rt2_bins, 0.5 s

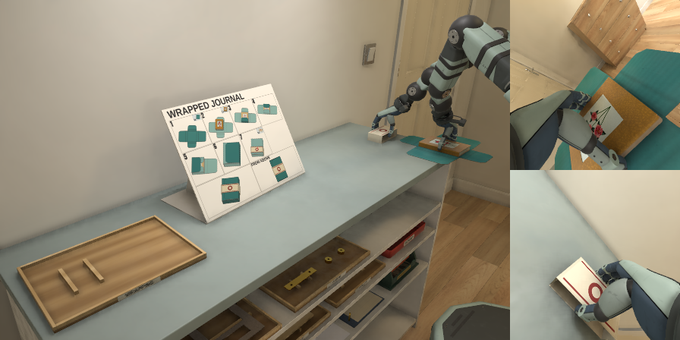R 627 -16 885, 0 7 -100, 99 11 0, 45, tips 12 9 104, 18 71 106, 4 62 105, -10 65 102. L 407 -95 876, 1 -1 -100, -3 100 -1, 81, tips 13 18 99, 18 -96 101, 3 -95 102, -10 -96 98. Base. Camera -174 1372 1397, 68 -61 -40, -67 -75 0

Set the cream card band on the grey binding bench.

0 129 128 126 128 128 128 163 129 128 128 127 128 128 128 128 128 128 128 128 128 129 129 128 128 128 0 128 128 128 129 127 128 128 127 128 128 128 128 128 128 128
